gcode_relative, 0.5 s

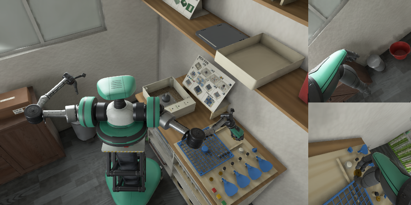R 28 -792 933, 1 -1 -100, -45 -89 1, 18, tips 16 30 124, 24 62 125, 6 64 125, -10 43 56, -22 42 51. L 365 405 1096, 0 0 -100, -91 -42 0, 96, tips 15 12 123, 21 -106 124, 4 -106 125, -13 -107 122, -28 -104 102. Base. Camera -839 -221 2271, 67 1 -74, 1 -100 -1

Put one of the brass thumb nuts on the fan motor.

T1 G91 G1 X106.1 Y84.9 Z-0.1 A-0.1 B0.0 C20.4 S3.7
